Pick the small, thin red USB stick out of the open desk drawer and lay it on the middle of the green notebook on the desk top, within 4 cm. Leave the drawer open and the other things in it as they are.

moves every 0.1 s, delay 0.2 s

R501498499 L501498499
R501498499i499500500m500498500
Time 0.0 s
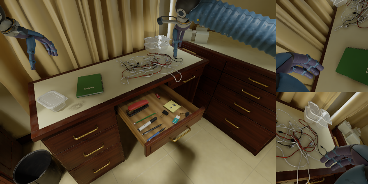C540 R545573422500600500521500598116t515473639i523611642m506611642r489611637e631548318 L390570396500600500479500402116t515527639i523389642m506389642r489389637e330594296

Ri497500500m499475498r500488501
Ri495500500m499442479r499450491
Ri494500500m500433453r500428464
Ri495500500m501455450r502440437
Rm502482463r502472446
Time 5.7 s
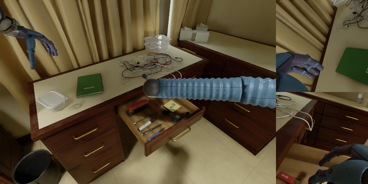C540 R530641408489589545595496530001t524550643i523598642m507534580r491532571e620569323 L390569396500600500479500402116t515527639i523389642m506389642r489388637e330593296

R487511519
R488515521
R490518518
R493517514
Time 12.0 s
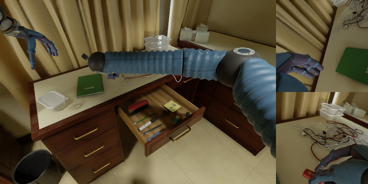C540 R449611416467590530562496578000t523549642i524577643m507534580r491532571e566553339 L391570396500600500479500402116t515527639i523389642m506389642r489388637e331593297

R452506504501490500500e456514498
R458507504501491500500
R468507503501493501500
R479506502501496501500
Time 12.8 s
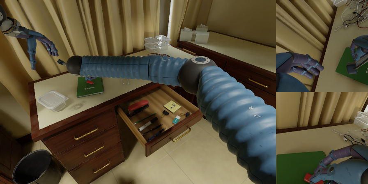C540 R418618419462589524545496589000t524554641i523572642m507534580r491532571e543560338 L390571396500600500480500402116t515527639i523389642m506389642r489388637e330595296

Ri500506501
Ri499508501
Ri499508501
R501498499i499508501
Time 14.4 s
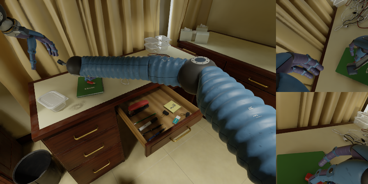C540 R419618420461589524545495589001t524550642i523598642m507534580r491532571e544561338 L390571396500600500480500402116t515527639i523389642m506389642r489388637e330595296

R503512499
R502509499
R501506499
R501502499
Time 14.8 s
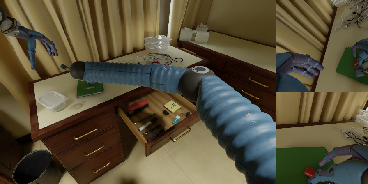C540 R420625420461589524544495590001t524550642i523598642m507534580r491532571e545568338 L390571396500600500480500402116t515527639i523389642m506389642r489389637e330595296

Rt500500501
Rt499498501
Rt498497501
hold
Rt497499501
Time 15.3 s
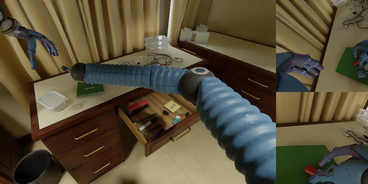C540 R421624420461589524544495590001t524550643i523598642m507534580r491532571e546567338 L391570396500600500479500402116t515527639i523389642m506389642r489388637e331594297

Rt497500500
Rt497503499
R501500500t498507498
hold
Rt499505499
R501499499t500502499i500493500
Rt502499500i503492500
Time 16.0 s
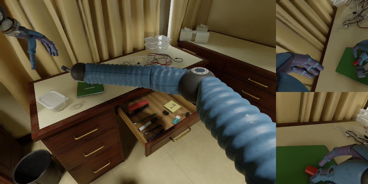C540 R421624420461589524544495590000t523555641i523598642m507534580r491532571e546567338 L391570396500600500479500402116t515527639i523389642m506389642r489388637e331594297

Rt503495501i503492500
Rt503490503i501492500
Rt501487503i499493500
Rt498487503i499493500
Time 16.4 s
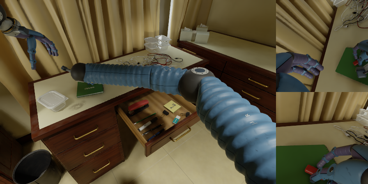C540 R420626420461589524544495590000t526554642i526589642m507534580r491532571e545569338 L390571396500600500480500402116t515527639i523389642m506389642r489389637e330595296

Rt495492502i499494500
Rt494498500i500494500
Rt495506499i500494500
R501500499t495507498i500494500
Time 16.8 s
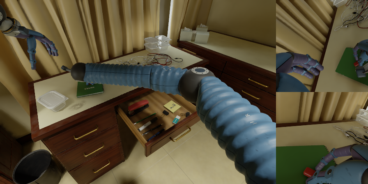C540 R421624420461589524544495590000t526546644i524580642m507534580r491532571e546567338 L391570396500600500479500402116t515527639i523389642m506389642r489388637e331594297

Rt495507498i499495500
Rt496507498i499494500
hold
Rt499506498
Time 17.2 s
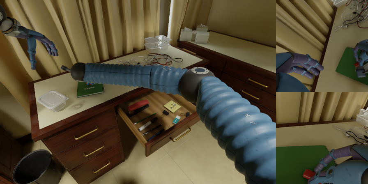C540 R421624420461589524544495590000t522548643i524577643m507534580r491532571e546567338 L391570396500600500479500402116t515527639i523389642m506389642r489389637e331594297

R501499499t501506498
R501494499t503506498
R501488499t504505499
R501484499t505504500
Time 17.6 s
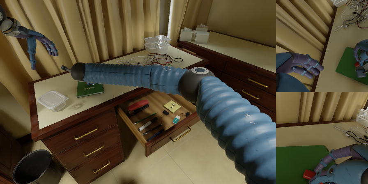C540 R421624420461589524544495590000t522548642i524577643m507534580r491532571e546567338 L391570396500600500479500402116t515527639i523389642m506389642r489388637e331594297

R501486498t502499501
Rt499498502
R501496499
hold
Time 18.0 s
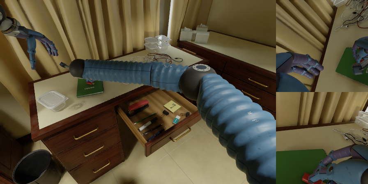C540 R420620420461589524544495590000t527552642i523572643m507534580r491532571e545566338 L390571396500600500480500402116t515527639i523389642m506389642r489389637e330595296

Rt499499500
Ri499506500
Ri498508501
Ri498508501
Ri500508501
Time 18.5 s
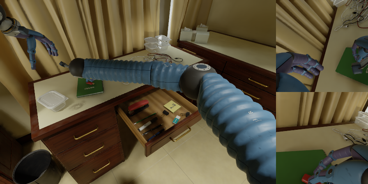C540 R420620420461589524544495590000t524551643i523575643m507534580r491532571e545565338 L390571396500600500480500402116t515527639i523389642m506389642r489388637e330595296

Ri501508501
Ri501507500
Ri500506500
Ri500505499
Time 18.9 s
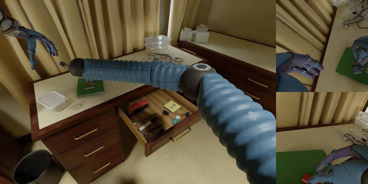C540 R420620420461589524544495590000t524550643i522586644m507534580r491532571e545565338 L390571396500600500480500402116t515527639i523389642m506389642r489388637e330595296

Ri500506499
Ri500505499
Ri501506499
Ri501505499
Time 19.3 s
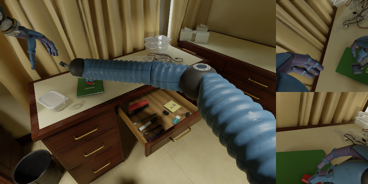C540 R420620420461589524544495590000t524551643i523593643m507534580r491532571e545565338 L390571396500600500480500402116t515527639i523389642m506389642r489389637e330595296

hold
R501500498i500501500
R500504496499500501500
R499507495498499501500
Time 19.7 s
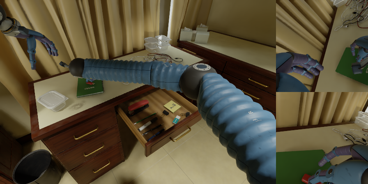C540 R420620420461589524544495590001t524551643i523598642m507534580r491532571e546566338 L390571396500600500480500402116t515527639i523389642m506389642r489389637e330595296

R500508496498499501500
R501507498499500501500
R501505498
R500502499
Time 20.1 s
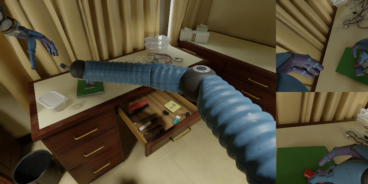C540 R419624418460589522543497590001t524551643i523598642m507534580r491532571e546568338 L390571396500600500480500402116t515527639i523389642m506389642r489388637e330595296

R500500499
R501499499
Rt499502499
Rt499504499
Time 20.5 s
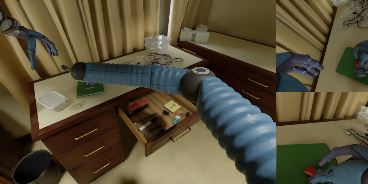C540 R419625418460589522543498590001t525551643i523598642m507534580r491532571e546569338 L390571396500600500480500402116t515527639i523389642m506389642r489388637e330595296

Rt497499500i500492501
Rt497499500i501492500
Ri501492500
Rt498498501i500492500
Rt499496501i500492500
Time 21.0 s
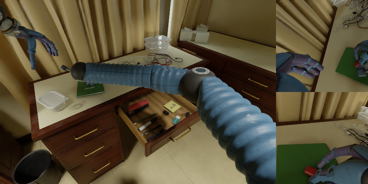C540 R419625419460589522543498590000t523552642i524590643m507534580r491532571e546569338 L390571396500600500480500402116t515527639i523389642m506389642r489388637e330595296

Rt500496501i499492499
Rt501498500i499492499
Rt502499500i499493499
Rt502500500i500494500
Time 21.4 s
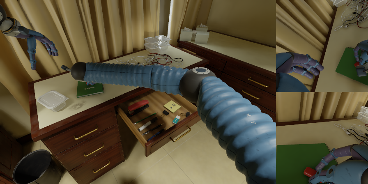C540 R421624419460589522544498590000t524550643i523581642m507534580r491532571e547567338 L391570396500600500479500402116t515527639i523389642m506389642r489388637e331594297

Ri500494500
Rt500502500i500494500
Rt498504499i500494499
Rt497506498i499493499
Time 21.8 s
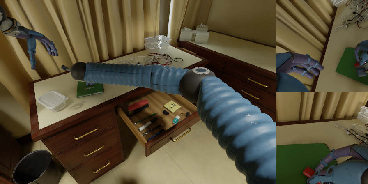C540 R419625418460589522543497590000t525548643i524578642m507534580r491532571e546569338 L390571396500600500480500402116t515527639i523389642m506389642r489388637e330595296

R500497499t496507498i499493499
R501493499t496507498
R501489499i499493499
R501486499
